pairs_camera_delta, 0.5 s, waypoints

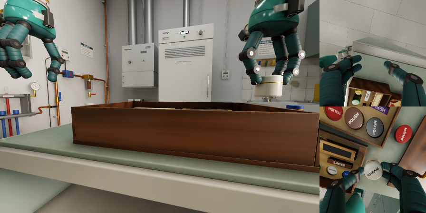R 225 -61 255, 0 100 9, 99 -2 15, 36, tips 0 -27 145, 12 26 146, -12 26 146. L -282 -77 283, 0 100 9, 5 -9 100, 51, tips 0 35 146, 12 -33 147, -12 -33 147. Base. Camera 944, 0 -100 -9

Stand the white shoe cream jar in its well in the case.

R: position x=-155 y=+17 z=-67 rotation rx=-0.1 ry=-5.2 rz=-0.1 grip=-15 thumb thumb_x=+0 thumb_y=+11 thumb_z=-3 index index_x=+0 index_y=-8 index_z=-2 middle middle_x=+0 middle_y=-9 middle_z=-2 | L: position x=+0 y=-1 z=+0 rotation rx=+0.1 ry=+0.0 rz=-0.1 grip=+1 thumb thumb_x=+0 thumb_y=+0 thumb_z=+0 index index_x=+0 index_y=+0 index_z=+0 middle middle_x=+0 middle_y=+0 middle_z=+0 | base forward=+0 left=+0 turn_left=+0.0
